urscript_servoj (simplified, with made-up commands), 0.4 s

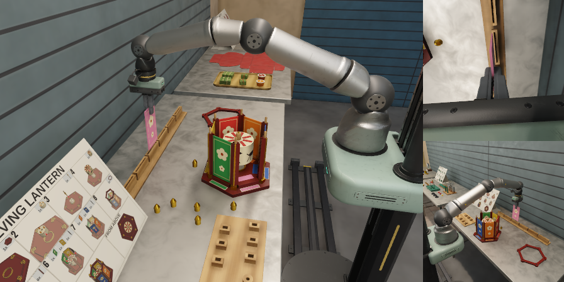R joints 0 61 -4 44 3 75 -92, 751 -12 1022, 1 0 -100, 100 0 1, 2. Torso joints 594. Base. Camera 323 952 1514, 18 -84 -52, -98 -20 0
servoj([-0.0078, 1.0565, -0.0675, 0.7644, 0.0610, 1.3081, -1.6071])
rq_move(251)
set_torso([0.594])
set_base([0.000, 0.000, 0.0000])

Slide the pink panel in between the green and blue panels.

servoj([-0.0865, 0.7806, -0.1355, 1.1297, 0.1036, 1.2280, -1.4397])
rq_move(255)
set_torso([0.595])
